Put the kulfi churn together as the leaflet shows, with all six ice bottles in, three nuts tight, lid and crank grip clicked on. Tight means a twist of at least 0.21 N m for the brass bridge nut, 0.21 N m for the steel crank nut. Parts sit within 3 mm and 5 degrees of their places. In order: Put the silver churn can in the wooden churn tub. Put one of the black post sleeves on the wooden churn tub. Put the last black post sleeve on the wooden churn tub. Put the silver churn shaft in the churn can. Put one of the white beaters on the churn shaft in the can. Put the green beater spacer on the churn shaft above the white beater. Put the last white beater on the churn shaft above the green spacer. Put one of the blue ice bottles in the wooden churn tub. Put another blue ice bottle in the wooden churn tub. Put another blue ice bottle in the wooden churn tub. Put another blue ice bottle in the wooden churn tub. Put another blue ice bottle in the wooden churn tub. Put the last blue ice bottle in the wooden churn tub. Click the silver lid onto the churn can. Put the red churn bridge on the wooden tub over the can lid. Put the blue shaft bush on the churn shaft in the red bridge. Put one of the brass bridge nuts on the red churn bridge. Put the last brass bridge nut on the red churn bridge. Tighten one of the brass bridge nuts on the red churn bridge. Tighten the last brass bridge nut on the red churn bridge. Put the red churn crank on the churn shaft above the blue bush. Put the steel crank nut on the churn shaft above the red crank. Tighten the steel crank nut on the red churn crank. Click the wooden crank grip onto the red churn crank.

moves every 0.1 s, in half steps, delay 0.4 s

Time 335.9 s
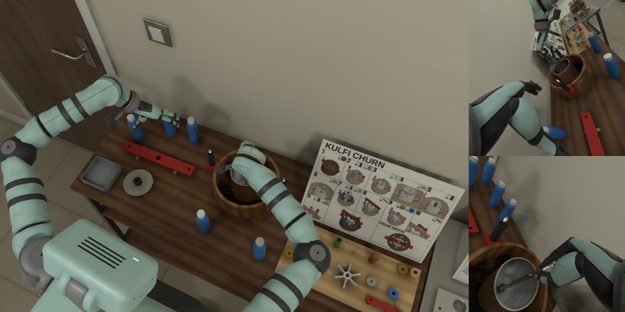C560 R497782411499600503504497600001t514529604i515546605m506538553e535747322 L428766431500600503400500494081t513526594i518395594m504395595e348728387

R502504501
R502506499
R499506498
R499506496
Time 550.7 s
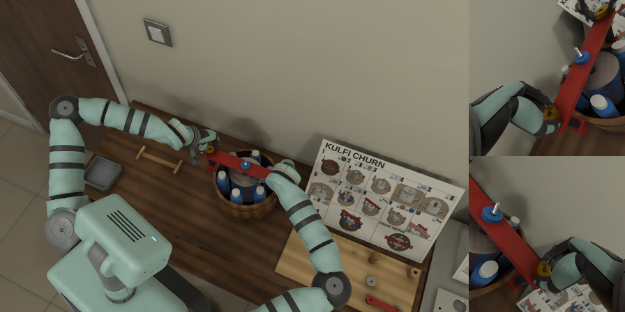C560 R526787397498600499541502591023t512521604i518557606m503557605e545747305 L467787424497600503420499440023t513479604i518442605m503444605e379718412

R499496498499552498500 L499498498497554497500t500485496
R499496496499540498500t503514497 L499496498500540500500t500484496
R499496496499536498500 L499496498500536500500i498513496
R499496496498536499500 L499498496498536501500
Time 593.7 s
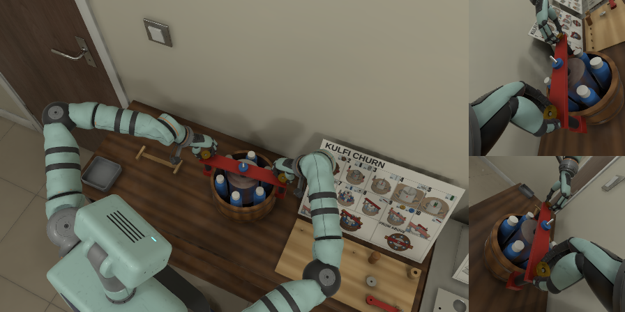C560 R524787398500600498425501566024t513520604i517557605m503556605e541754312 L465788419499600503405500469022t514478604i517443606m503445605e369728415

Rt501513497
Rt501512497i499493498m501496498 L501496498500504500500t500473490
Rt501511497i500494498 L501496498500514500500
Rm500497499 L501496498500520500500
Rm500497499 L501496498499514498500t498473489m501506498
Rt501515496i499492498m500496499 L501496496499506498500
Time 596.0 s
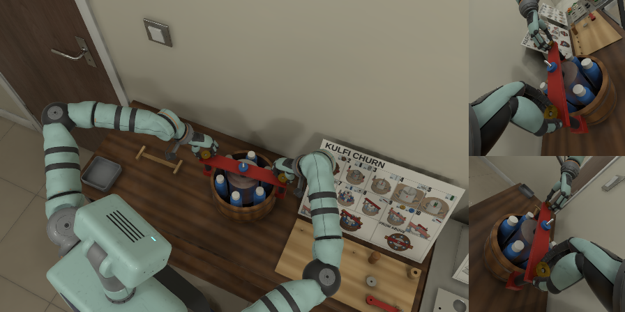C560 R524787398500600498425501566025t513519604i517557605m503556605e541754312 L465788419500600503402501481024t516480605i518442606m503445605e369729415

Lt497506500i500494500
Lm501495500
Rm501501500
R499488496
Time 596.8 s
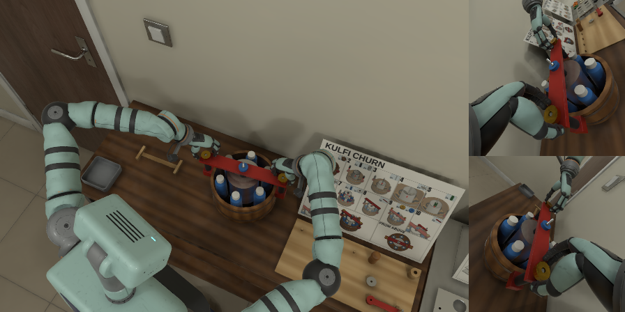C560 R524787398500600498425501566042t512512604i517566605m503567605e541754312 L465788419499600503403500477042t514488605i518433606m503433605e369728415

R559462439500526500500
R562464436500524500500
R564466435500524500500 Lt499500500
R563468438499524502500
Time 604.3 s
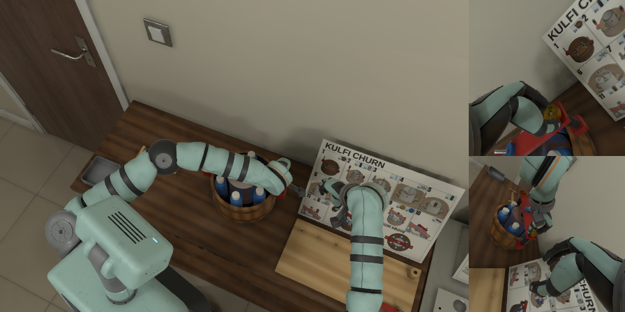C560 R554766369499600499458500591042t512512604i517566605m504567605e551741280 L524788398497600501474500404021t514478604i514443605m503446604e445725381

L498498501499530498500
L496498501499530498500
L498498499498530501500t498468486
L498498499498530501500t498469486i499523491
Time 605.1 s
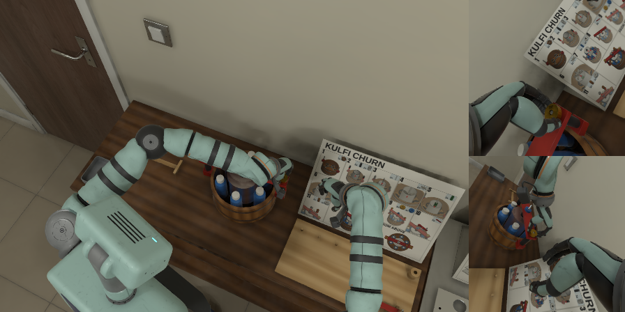C560 R553765369499600499458500591042t512512604i517566605m504567605e551741280 L524788398498600502433500426021t514478604i518442605m503446604e436725393

L498496499499510498500
L498496499499510498500
L498496499500510500500t501472488i497521492
L498496499500512500500
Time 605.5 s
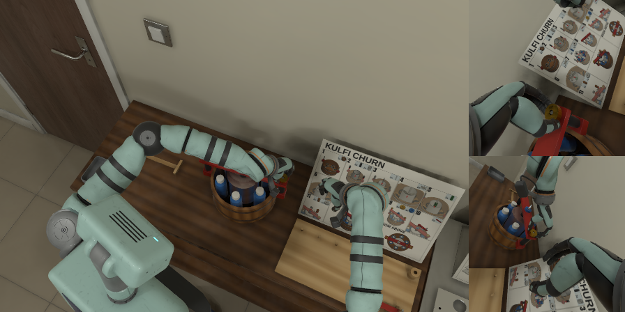C560 R553765369499600499458500591042t512512604i517566605m504567605e551741280 L524788398498600503423500436021t512478604i519442605m504446604e433726395

L496496499500512500500t501472489i496520493
L496496499500510500500
L496496499498510501500
L496496499498512501500
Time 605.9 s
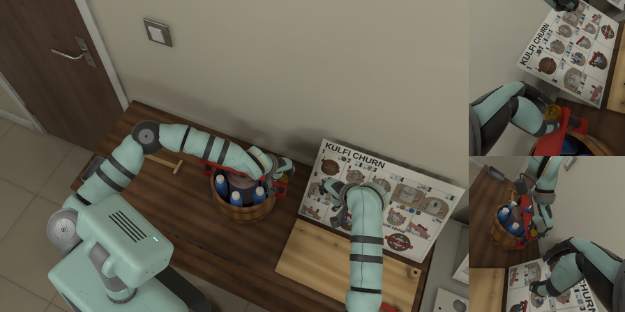C560 R553765369499600499458501591042t512512604i517566605m504567605e551741280 L524788398499600503419501442021t512478604i521443605m503446604e432727397

L496496499500512500500t501473489i498522492
L496496499500518500500
L497496497500526500500
L497496497500530500500
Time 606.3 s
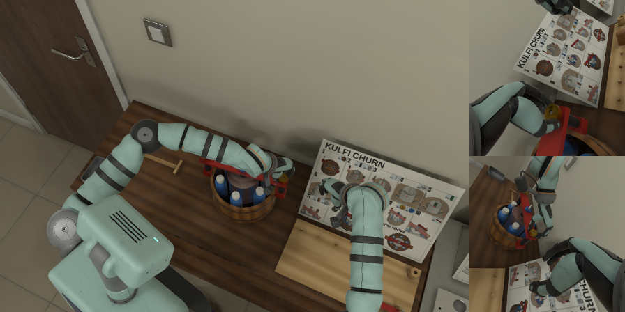C560 R554765369499600499458501591042t512512604i517566605m504567605e551741280 L524788398499600502414500448021t513478604i519442606m503446604e431728399

L499496496500530500500t504474489i499523491
L498496494499522498500
L496496493499514498500t508477491
L497496490500512500500t509479492i501524491m500505498
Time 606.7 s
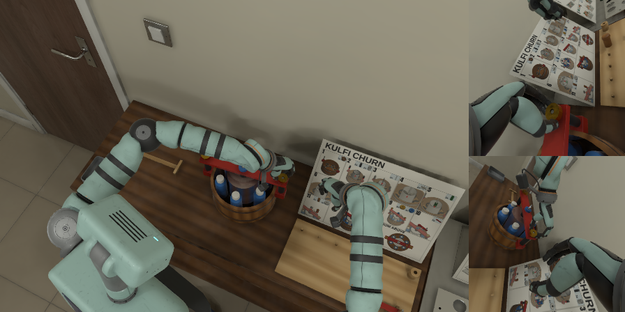C560 R553765370499600499458501591042t512512604i517566605m504567605e551741280 L524788399499600503408500462019t511476604i517442606m503447604e429730401

L496496493500510500500t505490496i501512496m500503499
L494498495498510501500t503495499i501507498m500502500
L494498495498512501500t503497500i501506499
L496498493500518500500t501516507i501493503m500495503
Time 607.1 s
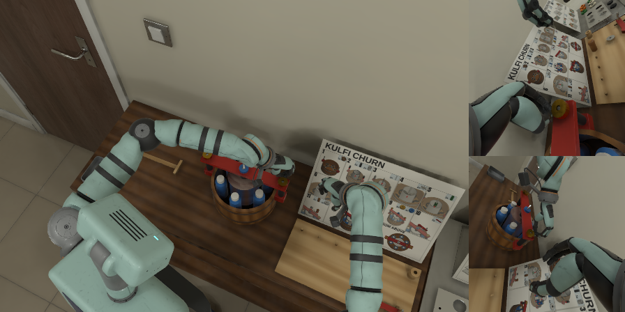C560 R553766370499600499458501591042t512512604i517566605m504567605e551741280 L525788399500600503403501476000t512458597i516455601m504452602e428734403

L498498492500526500500i501492503
L497496497500494500500i501492502
L496496499i501495501
L496496499t500502500i500498500
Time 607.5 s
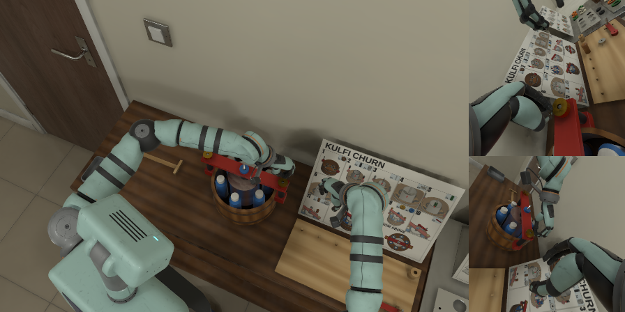C560 R553766370499600499458501591042t512512604i517566605m504567605e551741280 L524788399500600503401500485000t512458599i517454603m504452603e427735404

Li500501500
Li500503499
L496498501500496500500t500504500i500499499m500496500
L498496499500482500500t500509500i500492499m500491500
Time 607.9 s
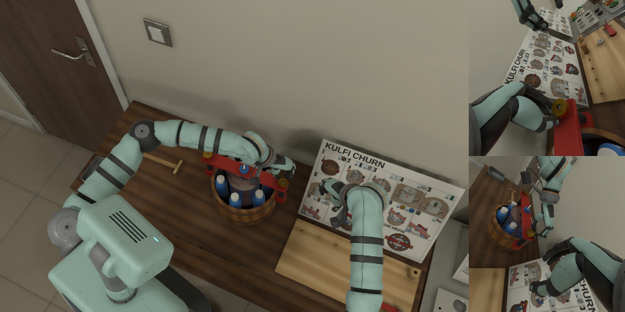C560 R554765369499600499458500591042t512512604i517566605m504567605e551741280 L524788399500600503401500484014t513473605i518445606m504448605e427736404

L497494497499474498500t500514500i500486500m500486500
L496496499502482499500
Lm500494500
L496498501500500500500
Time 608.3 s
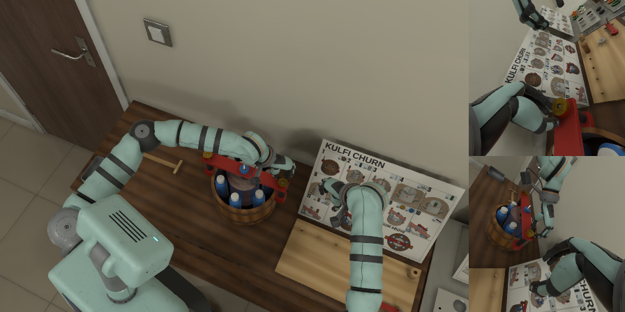C560 R553766370499600499458501591042t512512604i517566605m504567605e551741280 L524788399500600503402500481017t513475604i518446605m504446605e427736404

hold
hold
hold
hold
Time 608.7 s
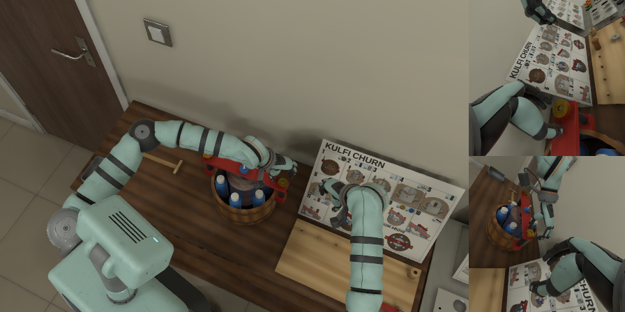C560 R553765369499600499458500591042t512512604i517566605m504567605e551741280 L524788399499600503404500471041t513487604i518433605m504434605e428733403

Lt500499500i500501500m500501500
hold
L496496499
hold
L498494499
L497478497
L496456493
L497462482
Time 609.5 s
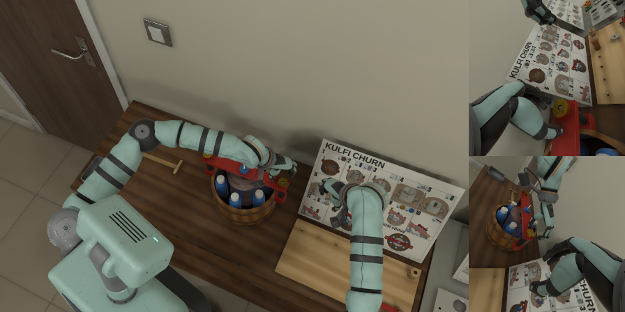C560 R553765369499600499458501591042t512512604i517566605m504567605e551741280 L524788399500600503404500471040t513487604i518434605m504434605e428733403

L498488471
L499502475
hold
hold
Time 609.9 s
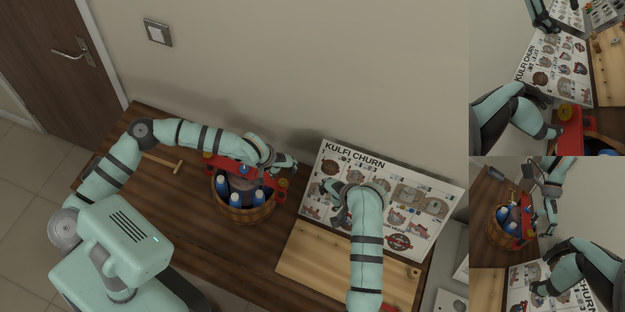C560 R553765369499600499458501591042t512512604i517566605m504567605e551741280 L524782398500600503404501471040t513487604i518434605m504434605e428731402

hold
L495510497498500501500
L493522496
L495522497
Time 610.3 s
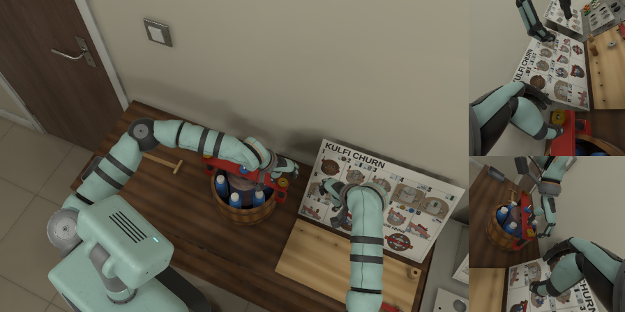C560 R554766369499600499458500591042t512512604i517566605m504567605e551741280 L525782394500600503404500471040t513487604i518434605m504434605e429729401

L498518501
hold
L498500499
hold
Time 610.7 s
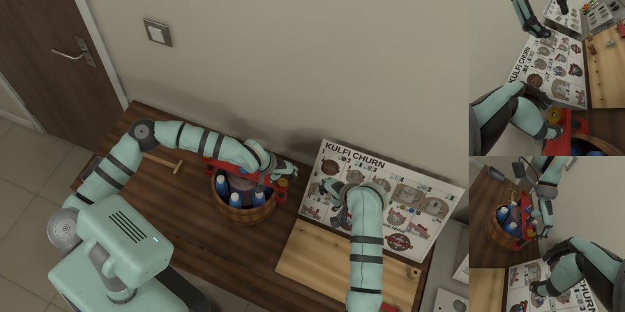C560 R553765369499600499458501591042t512512604i517566605m504567605e551741280 L524786394499600502404500471040t513487604i518434605m504434605e429731402

hold
L498496499502486499500t500498500i500502500m500502500
L498498499502470499500t500495500i500503500e515480481
L498498499500454500500t500498500i500502500
L498496499500444500500t500495500i500504500m500502500
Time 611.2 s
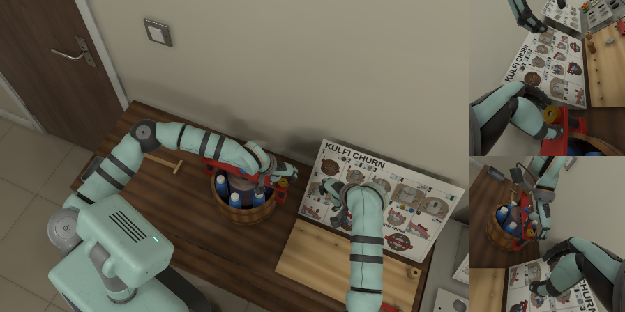C560 R553765369499600499458501591042t512512604i517566605m504567605e551741280 L524788394499600502404500471040t513487604i518434605m504434605e429732402

L498496499500462500500t500501500i499500500m499500500
L496496499502486499500
Li500499500m500499500
hold
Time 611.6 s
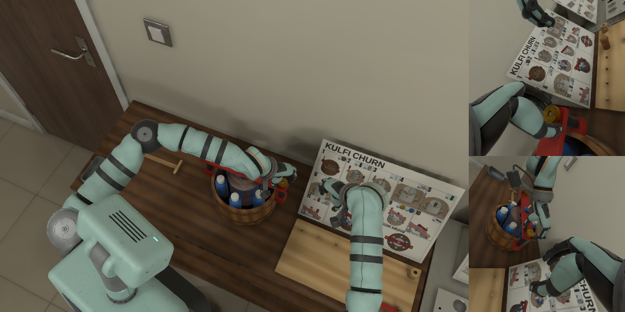C560 R553765369499600499458501591042t512512604i517566605m504567605e551741280 L525788394499600502413500451035t513484604i518436605m504436605e431728398

Lt500497500i500503500m500503500
Lt500491500i500508500m500508500
Lt500496500i500504500m500504500
L496498501t501490498i500506499m500503499
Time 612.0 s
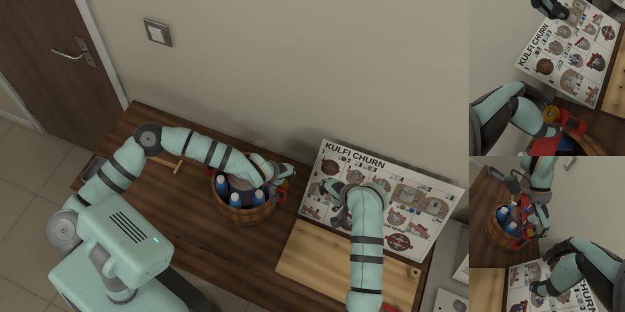C560 R553765369499600499458501591042t512512604i517566605m504567605e551741280 L524788394498600502423500437035t513485604i517437605m503436605e434726395

L496498501498500501500t502480493i500513496m500505498
Lt504469487i499520493m500509497
L496496499500500500500t503469487i499521493m501509497
Lt503468486i499522492m501510497
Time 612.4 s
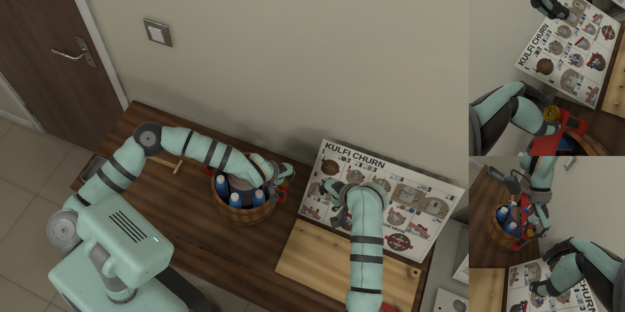C560 R553765369499600499458500591042t512512604i517566605m504567605e551741280 L524788394498600503422500437026t513480605i518441606m503441605e434726395

L498496501i499523492
hold
Lt504468486
Lt503474490i499518494m500506498
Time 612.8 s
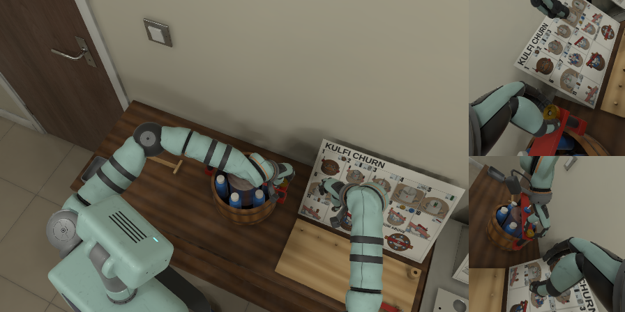C560 R553765369499600499458501591042t512512604i517566605m504567605e551741280 L524788394498600502422500437022t512477604i518442605m504443604e434726395

Lt503477492i499516495m500505498
L496496499500502500500
L496498501500510500500
L498498501500516500500
L498498501500520500500t503475491i500517494m501506498
L498498501500520500500t503472489i500519493m501507497
Lt502469487i499521492m501508497
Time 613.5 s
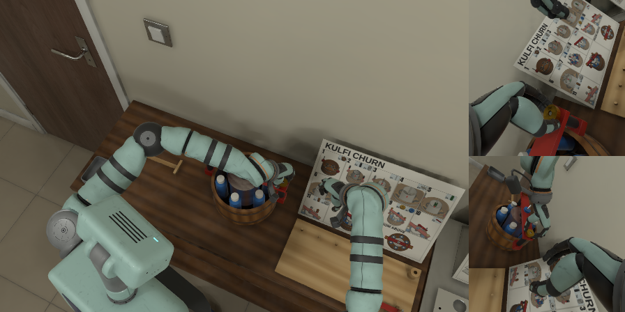C560 R554765369499600499458500591042t512512604i517566605m504567605e551741280 L524788394498600502421500438022t512478604i517442605m503444605e434726395

Lt501467485i499522491
Li499522492
hold
L499498498499502498500
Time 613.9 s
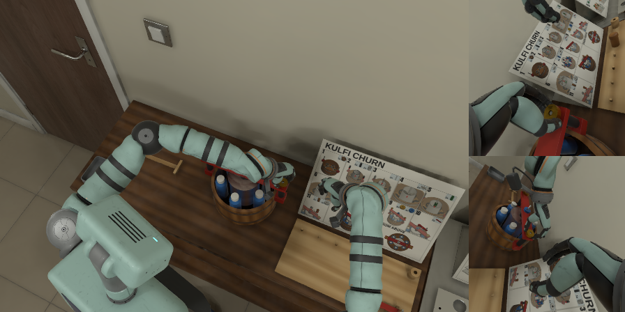C560 R553765370499600499458501591042t512512604i517566605m504567605e551741280 L524788394498600502414499449022t516478604i518442605m504445604e432728398

L499498498499508498500
L499498498500514500500t500468485
hold
hold
hold
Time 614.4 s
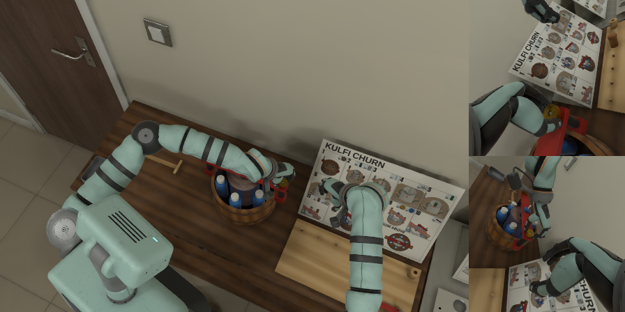C560 R553765369499600499458501591042t512512604i517566605m504567605e551741280 L524788394499600502413500450022t515478604i516442605m503445604e431729398

L499498498500506500500t498468486
L499496498500512500500
L498496499500512500500
hold
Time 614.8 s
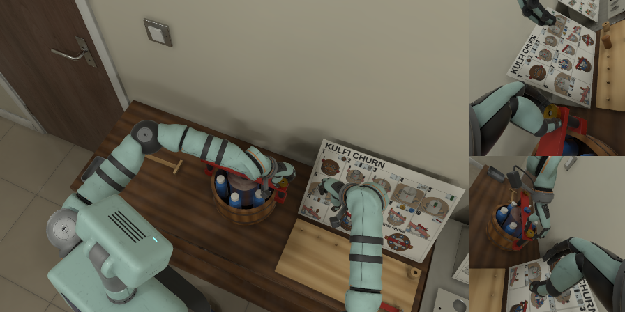C560 R553765369499600499458501591042t512512604i517566605m504567605e551741280 L524788394498600503411500455022t515478604i516442605m503445604e431729399

hold
hold
L498498499499504498500
L498498499499510498500t497468485
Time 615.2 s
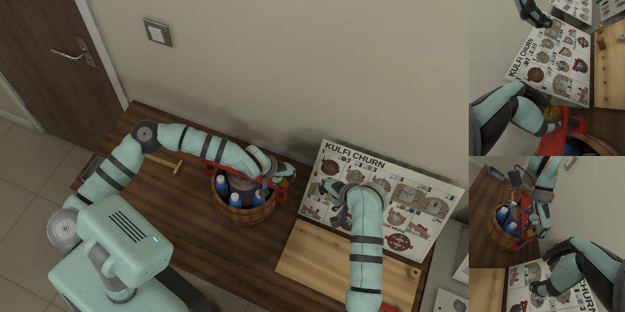C560 R553765369499600499458501591042t512512604i517566605m504567605e551741280 L524788394498600503408499461022t515478604i516442605m503445604e431730400

L498496501500512500500
hold
Lt496468485
hold
hold
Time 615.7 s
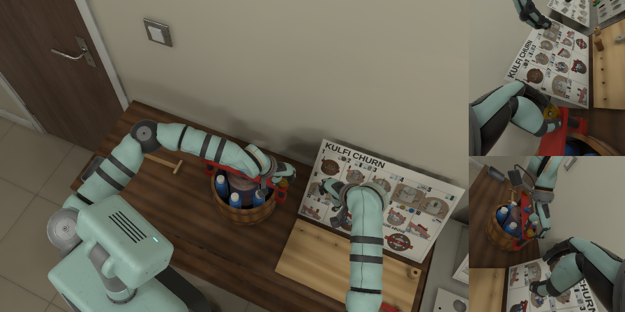C560 R553765369499600499458501591042t512512604i517566605m504567605e551741280 L525788394499600503407500464022t515478604i516442605m503444604e430731401

L496498501500506500500
L496498499500512500500t495468485
L498498499500512500500e500502500
hold
hold
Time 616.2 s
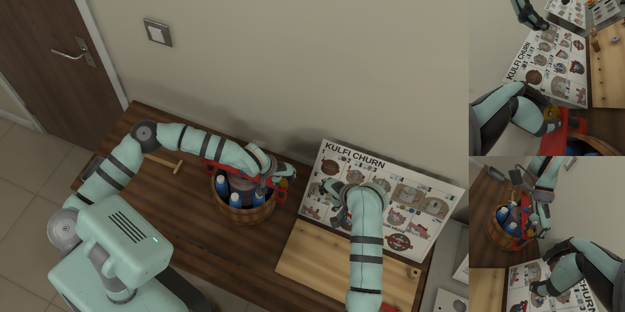C560 R553765369499600499458500591042t512512604i517566605m504567605e551741280 L525788394499600503406500467022t515478604i516443605m503444604e430732401

hold
hold
L496498501500506500500
L496498501500512500500t495469486
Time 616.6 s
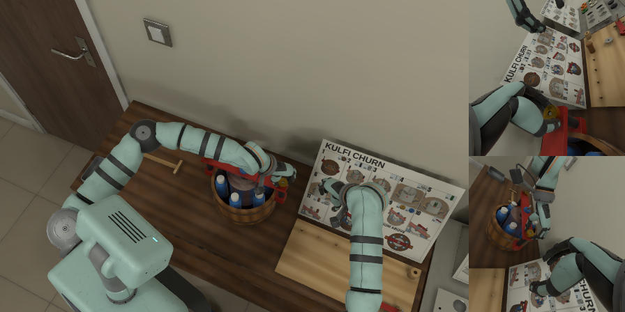C560 R553765369499600499458500591042t512512604i517566605m504567605e551741280 L525788394499600503404500472022t514478604i516442605m503444604e429731401

L498498499500512500500
hold
hold
hold
L496498501500486500500t498476491i501518494m500506498
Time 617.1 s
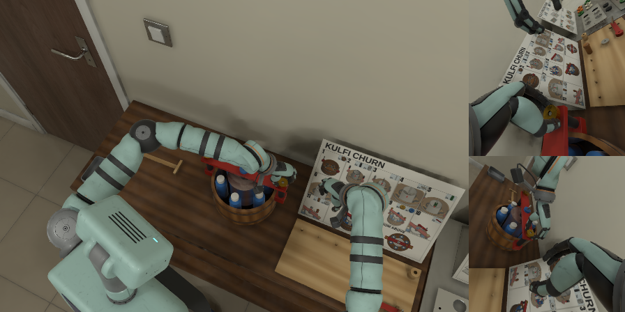C560 R553765369499600499458500591042t512512604i517566605m504567605e551741280 L525788394499600503403500476022t513478604i516442605m503444604e429732402

L496498501500470500500t498491498i501506499m500502500
L496498501500478500500t500501500i499500500m500499500
Lt501501500i499498500
Lt501501500i499498500m500498500
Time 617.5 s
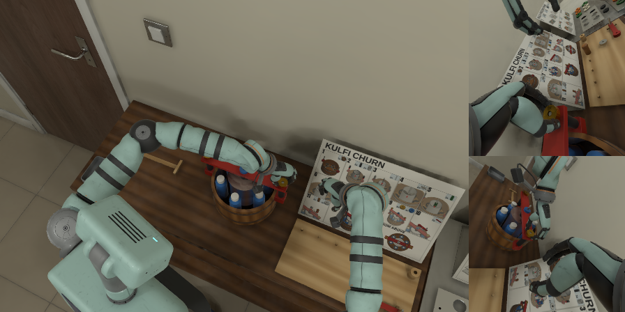C560 R553765369499600499458501591042t512512604i517566605m504567605e551741280 L525788394499600503403500476022t513478604i516442605m503444604e429733402

L496498501t501501500i499498500m500498500
Lt500506500i500495500m500494500
Lt500510500i501491500m500492501
Lt500508500i501493500m500494500
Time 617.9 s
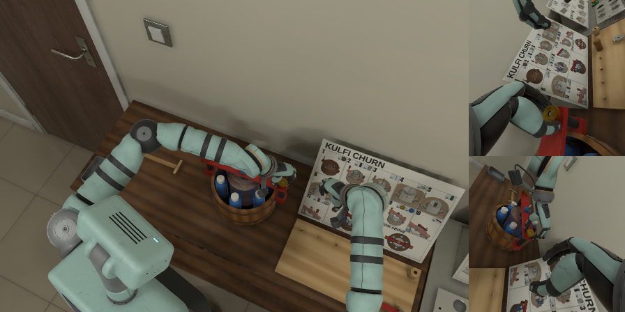C560 R554766369499600499458500591042t512512604i517566605m504567605e551741280 L525788394499600503407500463026t512480604i516440605m503442605e430730400

Lt500504500i501498500
Li501501500m500499500
R500502494500502500500t500501500 L496486499t500499500
R511516480500508500500 L492460502
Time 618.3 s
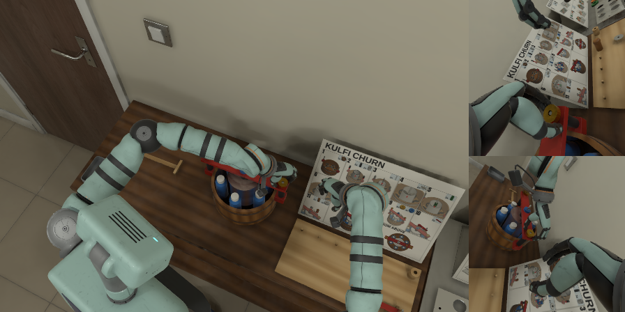C560 R553765369499600499458501591042t512512604i517566605m504567605e551741280 L525789394499600502407500464039t513487604i516434605m503436605e430730400

R521530467500514500500 L477446507500504500500
R530542452500520500500 L441454518500508500500
R537550443500524500500 L412466526500512500500
R541556440499526498500 L400474529500512500500
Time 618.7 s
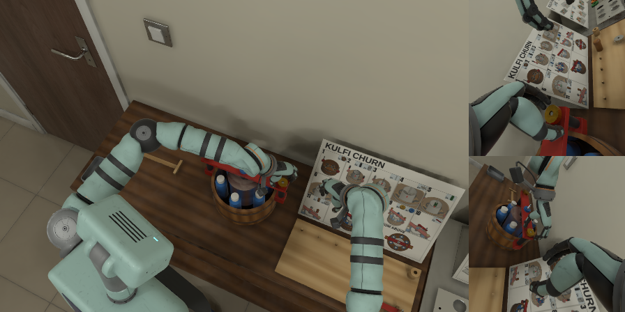C560 R554767369499600499460500591042t512512604i517566605m504567605e551741279 L524787394499600502407500464042t513488604i517433605m503434605e430730400

R545560439499526498500 L401478531500512500500
R546560438500526500500 L401484531499512502500
R546560438500526500500 L399490534499512502500
R547560440500526500500 L402486535499512502500
